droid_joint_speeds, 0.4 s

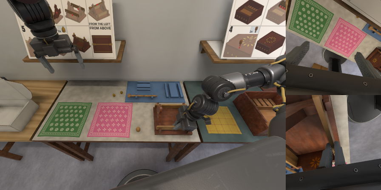R joints 86 60 -113 141 -52 -21 86, 332 -252 79, 9 33 -94, -96 26 1, 7. L joints 123 15 -115 76 -84 34 146, 590 183 352, 0 0 -100, 0 -100 0, 110. Torso joints 754. Base. Head -15 50. Camera 125 -20 646, 62 -17 -77, -26 -97 0

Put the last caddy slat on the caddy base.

[-0.08, -0.01, 0.00, -0.05, 0.05, -0.04, -0.07, 1.00, 0.00, 0.00, 0.00, 0.00, 0.00, 0.00, 0.00, 0.00, 0.000, 0.000, 0.000, 0.000, 0.00, 0.00]
